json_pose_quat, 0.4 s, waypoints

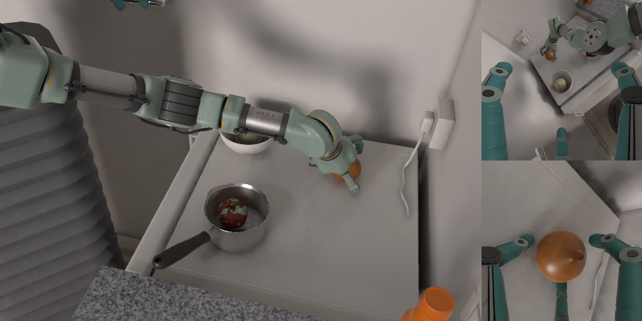R 717 -337 -27, 58 16 -80, 61 -73 30, 86, tips 0 -51 146, 44 26 146, -44 25 147. L 398 3 352, 39 -66 -65, -86 -51 1, 142, tips 0 82 147, 71 -41 147, -71 -41 147. Camera 103 -917 739, 36 64 -68, 87 -49 -1
{"right": {"position": [0.717, -0.337, -0.027], "rotation": [0.041, 0.875, 0.364, 0.316], "gripper": 0.086, "thumb": [0.000, -0.051, 0.146], "index": [0.044, 0.026, 0.146], "middle": [-0.044, 0.025, 0.147]}, "left": {"position": [0.398, 0.003, 0.352], "rotation": [0.210, 0.789, -0.448, 0.364], "gripper": 0.142, "thumb": [0.000, 0.082, 0.147], "index": [0.071, -0.041, 0.147], "middle": [-0.071, -0.041, 0.147]}}

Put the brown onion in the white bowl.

{"right": {"rotation": [0.039, 0.874, 0.363, 0.319], "gripper": 0.077, "thumb": [0.000, -0.046, 0.146], "index": [0.040, 0.023, 0.146], "middle": [-0.040, 0.023, 0.147]}, "left": {"position": [0.398, 0.004, 0.352]}}
